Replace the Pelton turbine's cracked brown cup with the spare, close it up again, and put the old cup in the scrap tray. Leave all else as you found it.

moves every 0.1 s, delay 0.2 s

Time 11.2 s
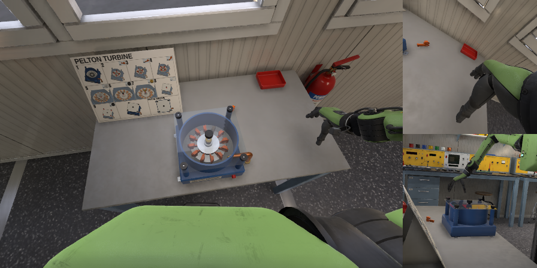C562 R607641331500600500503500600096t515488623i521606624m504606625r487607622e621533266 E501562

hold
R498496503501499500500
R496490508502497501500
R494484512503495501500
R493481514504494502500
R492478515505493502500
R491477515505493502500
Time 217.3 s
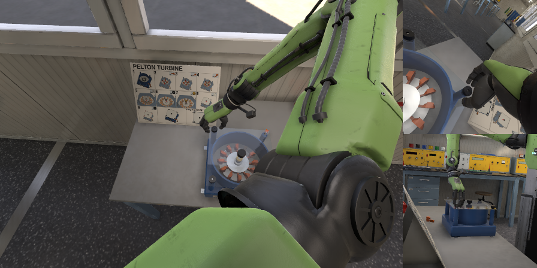C557 R514643348506600505400506495039t515520624i524574625m506574625r490540566e572532334 E463557

R500501500498517502500
R500501501498518501500
R500501500498519501500
R500501500498519501500
R500500500498519501500
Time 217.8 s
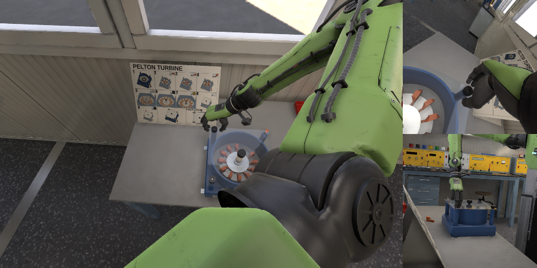C557 R513644348504600500404503528039t515520624i524574625m506574625r490540566e577535331 E463557

R500500500498519500500
R500500500498519499500
R499500500498519498500
R499500501498519498500
R499500500499518498500
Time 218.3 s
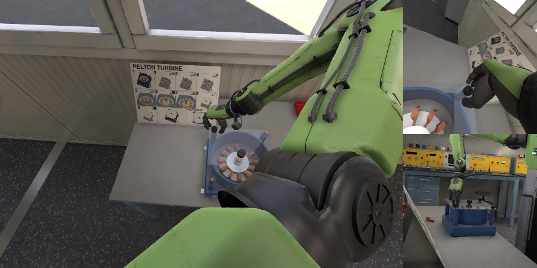C557 R513644348502600495420505559039t515520624i524574625m506574625r490540566e576535332 E463557

R499500500500518498500
R500500500501517498500
R500500500502516498500
R499500500503515499500
R499500499503514500500
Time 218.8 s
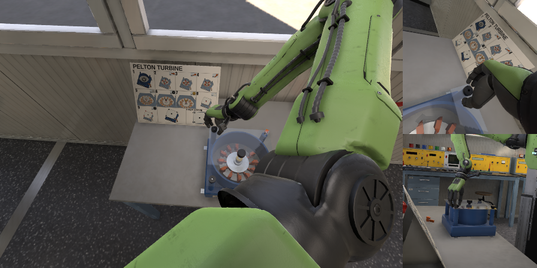C557 R513644349504600493443507582039t515520624i524574625m506574625r490540566e565531337 E463557

R500500499503514501500
R501500499503513502500
R501500500503511502500
R500500500502509502500
R500501499501505501500
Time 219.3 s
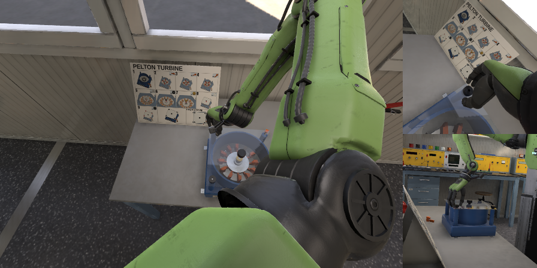C557 R513644349501600498466502594039t515520624i524574625m506574625r490540566e554530341 E463557

hold
hold
R500500500500500500500t500503500i500496500m500496500
Rt500504500i500495500
Rt500504500i500495500m500496500
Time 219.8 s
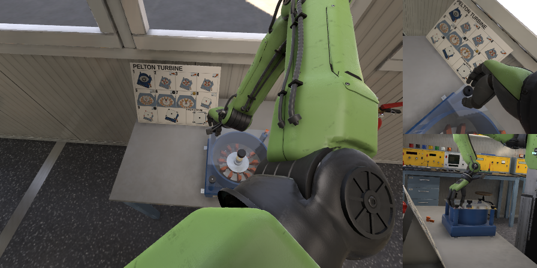C557 R513644349499600500472500596039t515520624i524574625m506574625r490540566e552531342 E463557

Rt500504500i500495500m500496500
Rt500503500i500495500m500496500
Rt500503500i500495500m500496500
Rt500503500i500495500m500496500
Rt500504500i500495500m500496500
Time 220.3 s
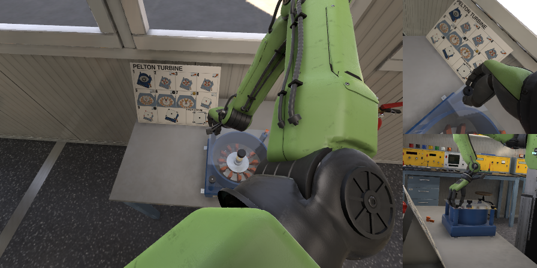C557 R513644349499600500472500596025t515526624i524565625m506567625r490540566e552531342 E463557

Rt500499500i500499499m500496500
R500500500499497499500i500500499m500496500
R500500500498492498500t500504499i499496499m500499499
R499499499498489497500t501513497i499491498m500496498r500501498
R499499499497488498500t501517496i499490498m500494497r500500497
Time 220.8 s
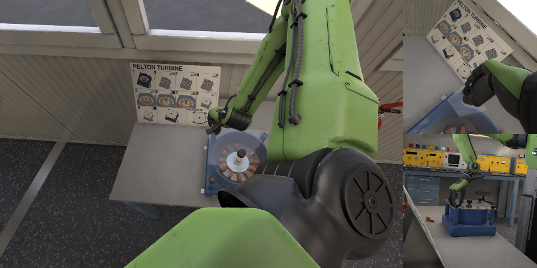C557 R513644349500600499469501595022t515526624i524564625m506562625r490540566e554530341 E463557

R499500500497487499500t501515496r500500497
R500499500497486499500i498490497r500500497
R500499500497485500500t501515496r500500497
R500500500497484501500t501516495i498489496m499493497r500500497
R500500499498483502500t501518494i498488496r500500497
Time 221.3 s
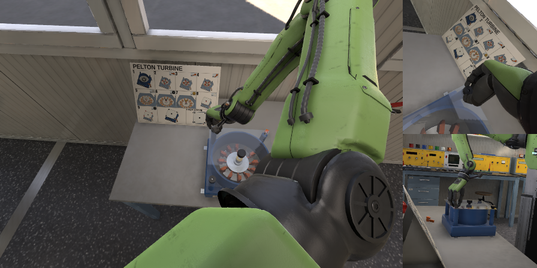C557 R513644349504600495450506586018t515529624i525562626m506562624r490540563e562530339 E463557

R500499499499482502500t501520494m500492497r500501497
R500499499501482502500i497487496m500492497r500501497
R500499499502481502500
R500499499502481502500r500501498
R500500499502481502500
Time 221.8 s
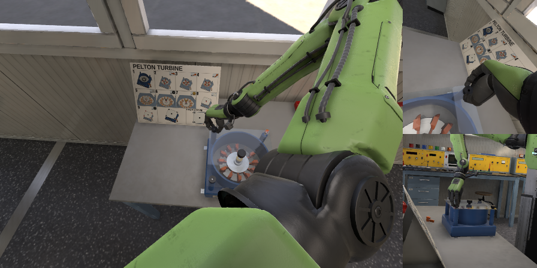C557 R513644349503600494423506564017t516530624i524562626m506562625r490541557e576535332 E463557

R500500499502481501500
R500499499502481499500
R500499499502481499500
R499498499502481499500
R499498499502481498500
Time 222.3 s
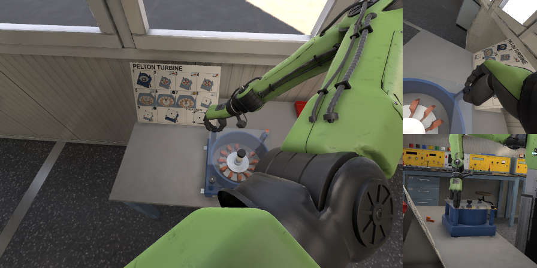C557 R513644348503600499406503533017t516530624i524563626m506562625r490542556e578535331 E463557

R500498499502482498500
R499497499502483498500
R500497499502483498500
R500497499502484497500
R499497499501485497500i497485495r500501500
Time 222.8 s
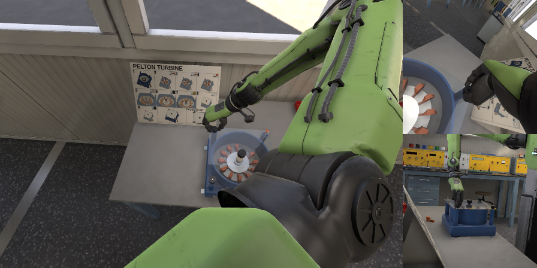C557 R514643348505600504400505501017t516531624i524563626m506562625r490542556e572532334 E463557

R499498499501487497500
R499498499501488498500
R499498499501489498500
R499498499501491498500
R499498499501495499500
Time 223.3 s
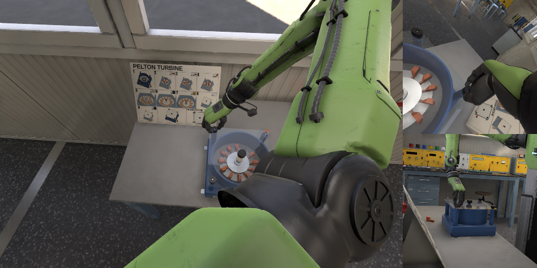C557 R514643348507599508403509476018t515531624i524564626m506563626r490543556e565529337 E463557

hold
hold
Rt501513496i498488496m500492497
Rt500504499i500496499m500497499
Rt500499500i500501500m500501500
Rt500498500i500502500m500502500
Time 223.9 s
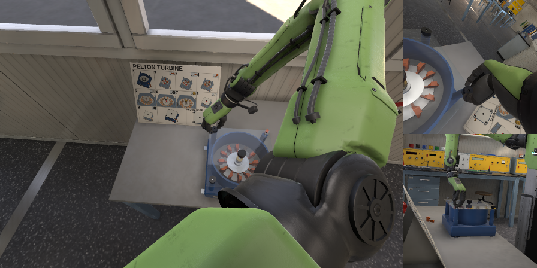C557 R514643348508599509405510469018t515530624i524564626m506563626r490543556e563529337 E463557

Rt500497500i499503500m500503500
Rt500496500i499504500m500504500
Rt500491500i500509499m500509499r500498504
Rt500493500i500507499m500507499r500499505
Rr500499506
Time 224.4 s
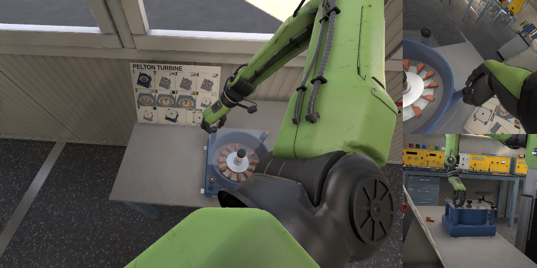C557 R514643348508599509405511470030t515525624i523570626m506570626r490542557e563528338 E463557

Ri500501500r500499506
Rm501500500r500499505
R500500500500503500500i500499500
R500500500499507501500
R500500500499511502500
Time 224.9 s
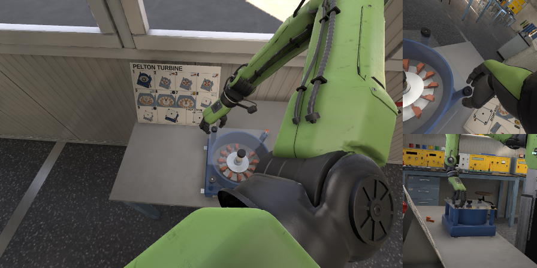C557 R514643348508599509405511471039t515520624i523574626m506574625r490541565e563528338 E463557

R500500500499512502500
R501500500499513502500
R500500500499514502500
R500501500499515503500
R500501500499516502500
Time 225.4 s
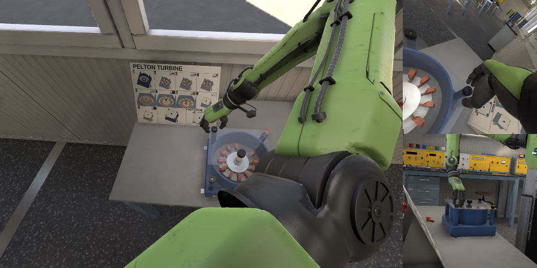C557 R514643348506600505400507493039t515520624i523574626m507574625r490541566e570531335 E463557

R501501500498517502500
R500501500498518502500
R500501501498519502500
R500501501498519501500
R500501500498519501500
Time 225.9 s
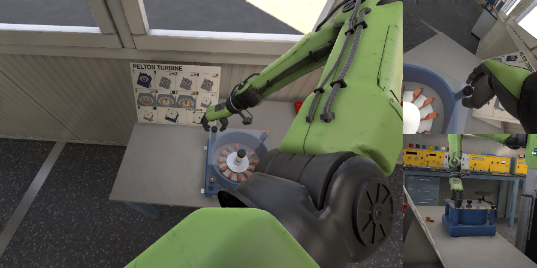C557 R513644348503600500403503524039t515520624i523574626m507574625r490541566e577535332 E463557

R500500500498519501500
R500500501498519500500
R500500501498519499500
R499500500498519498500
R499500500498519498500
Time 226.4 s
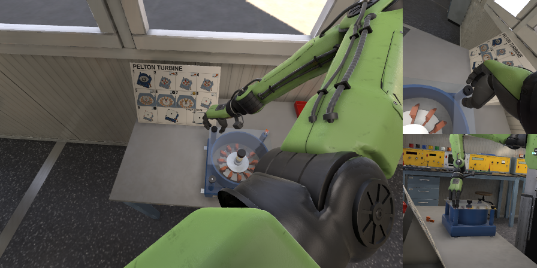C557 R513644349502600496417504556039t515520624i523574626m507574625r490541566e578536331 E463557

R499500500499518498500
R499500500500517497500
R499500499501517498500
R499500499502517498500
R499500499503516499500
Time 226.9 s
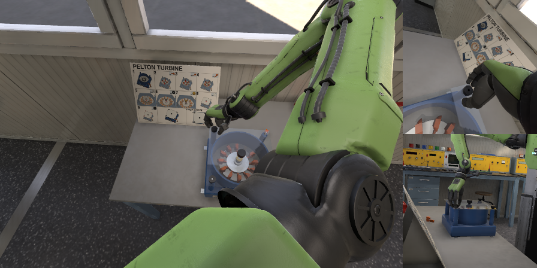C557 R513644349504600493441508580039t515520624i523574626m507574625r490541566e567531336 E463557

R499500499503514500500
R500500499503513501500
R501500499503512502500
R501500499503511502500
R500500499502509502500
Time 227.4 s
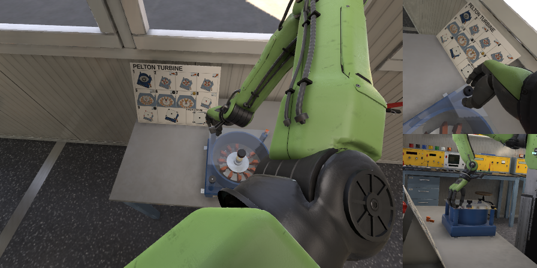C557 R513644349502600498464503593039t515520624i523574626m507574625r490541566e555530341 E463557

R500500499501506502500
hold
hold
Rt500504500i500495500m500496500
Rt500505500i500494500m500495500
